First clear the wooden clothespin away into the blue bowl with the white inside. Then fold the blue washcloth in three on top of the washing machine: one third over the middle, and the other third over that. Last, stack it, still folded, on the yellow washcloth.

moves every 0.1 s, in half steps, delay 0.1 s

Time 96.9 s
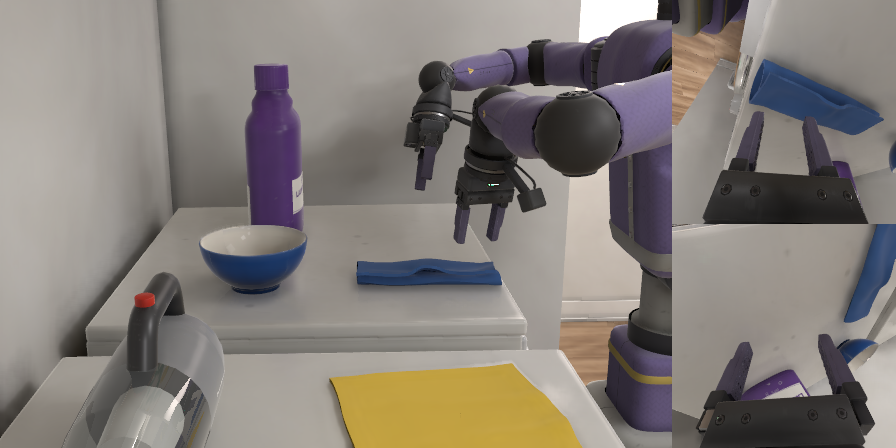C515 R537570578484588455505456411068e597523621 L549575515490598519404495472040e563527451

L520510504480528508500
L518510504480526506500
L516508503483522504500
L512506503487518503500
L508504502494510501500
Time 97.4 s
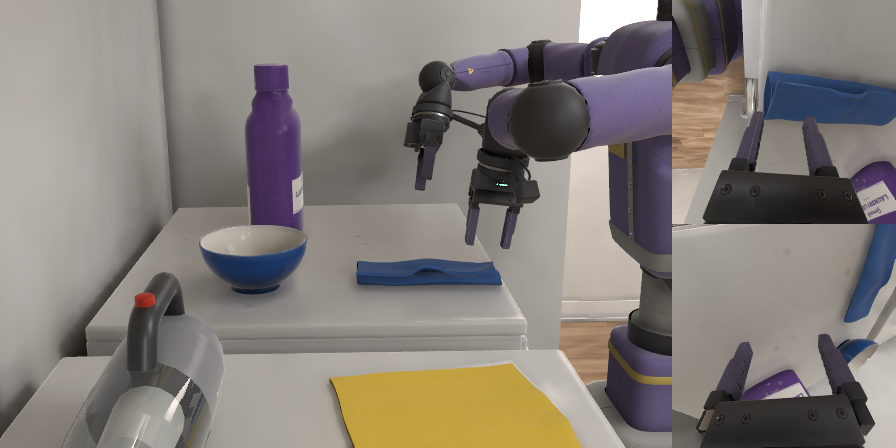C515 R537570578484588455505455411068e597523621 L554578517486599502401486501040e558526461

L504500499498502500500
hold
hold
L503522497500502500500
L505542495500504500500
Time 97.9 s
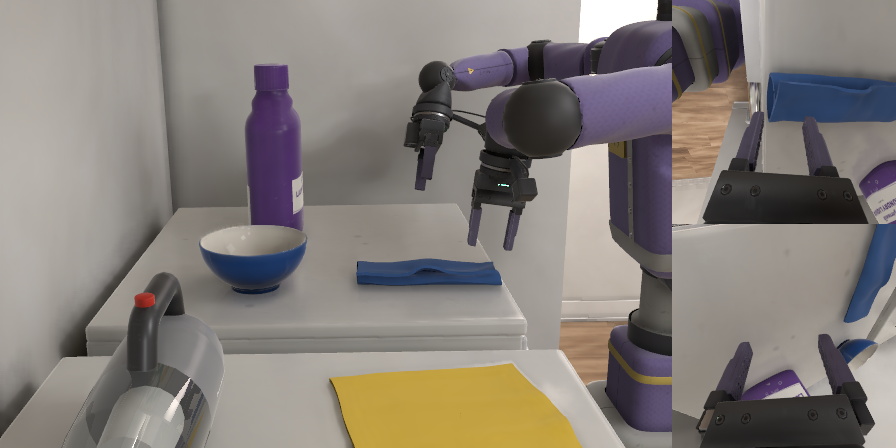C515 R537570578484588455505455411068e597523621 L554579517486599501401486504040e558526462

L503542497
L502534498
L502526498
L502518498
L503510497
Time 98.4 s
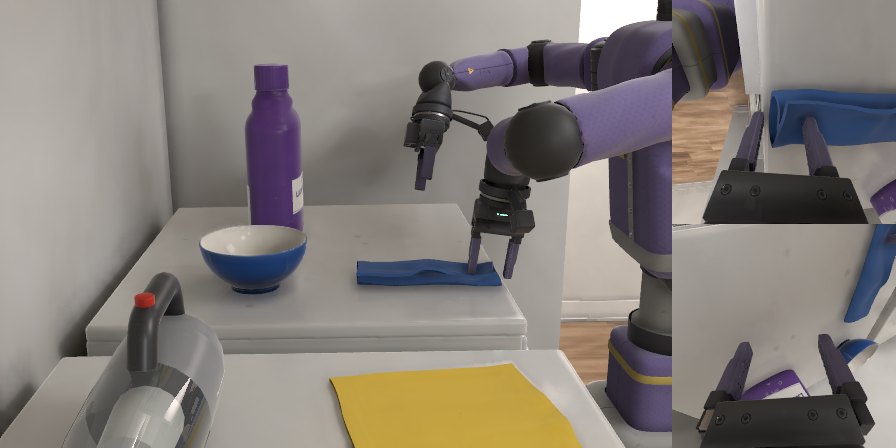C515 R537570578484588455505455411068e597523621 L555589517487599501401486505040e559532462

L503504497500500500491
L498502498498500498500
L494502499499500494481
L492502498499500494500
L494502499499500494490
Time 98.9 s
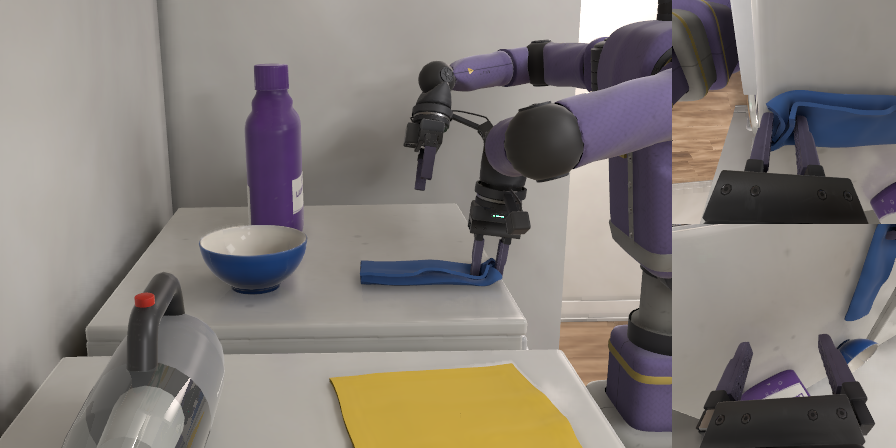C515 R537570578484588455505455411068e596523621 L553589517488599501401488505021e559532462

L490504498500500492500
L492504498500500492493
L494504499501500496493
L498506498500500500495
hold
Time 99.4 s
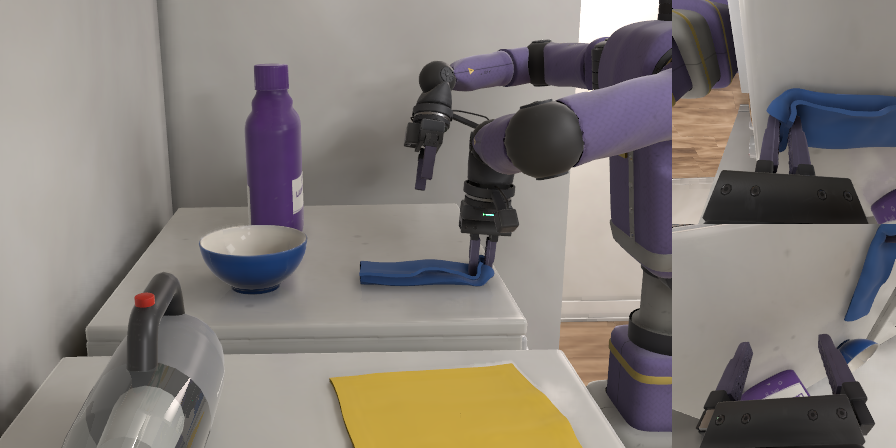C515 R537570578484588455505455411068e596523621 L551589517493600501400493505008e558531462

hold
L495480497
L488450497
L480428500501500504500
L473414500500500508500
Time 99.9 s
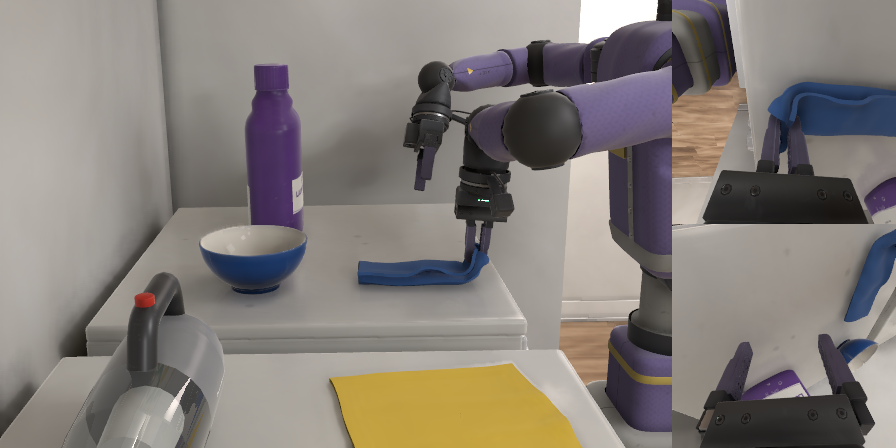C515 R537570578484588455505455411068e596523621 L549582517492600500400492505007e558529462

L466406496501500513500e500440502
L457404492500500516500e502440498
L452406485502500521500
L449410478501500523500
L447416464501500525500
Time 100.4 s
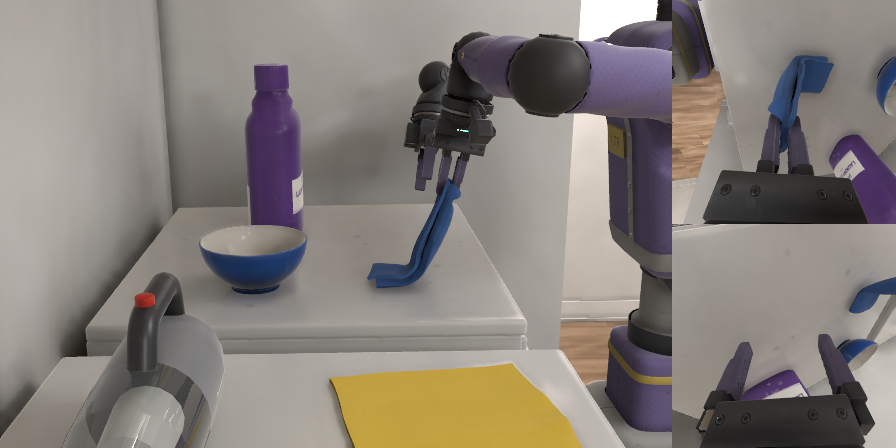C515 R537570578484588455505455411068e597523621 L536554515476597501403476505007e559512459

L446426447501500525500
L453448426502498519500
L461468409501496515500
L467480400499494512500
L474486398498492508500
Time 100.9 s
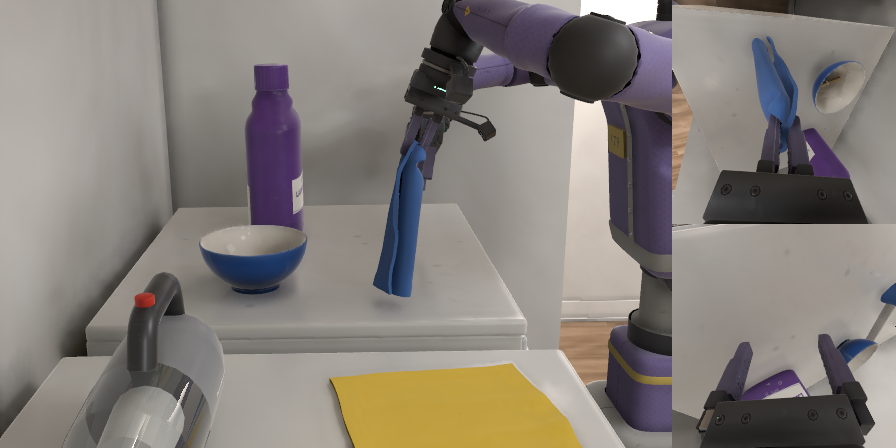C515 R537570578484588455505455411068e597523621 L524542497462593502407462503007e566509448

L480490397499492506500
L482492396499492506500
L480494395499492506500e541504464
L478496395499492506500
L478496395500492508500
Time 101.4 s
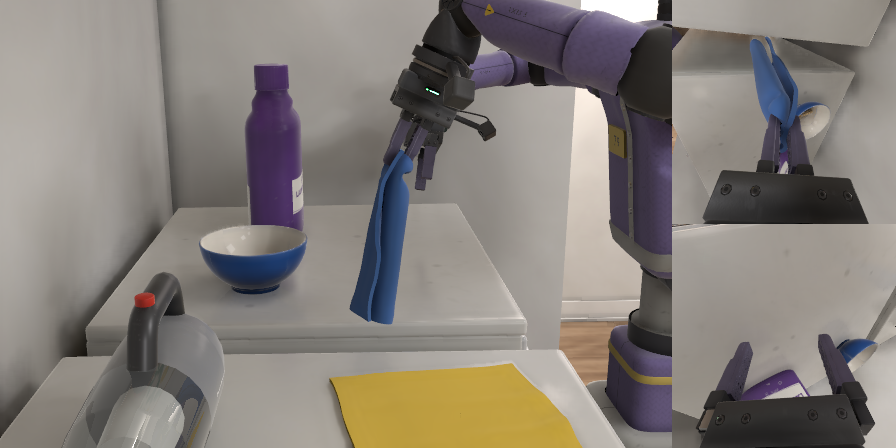C515 R537570578484588455505455411068e597523621 L517540469458591499409458498007e578512435

L476498396500492508500
L476502398499492506500
L476504398498492508500
L476504398498492508500
L476504398498492508500
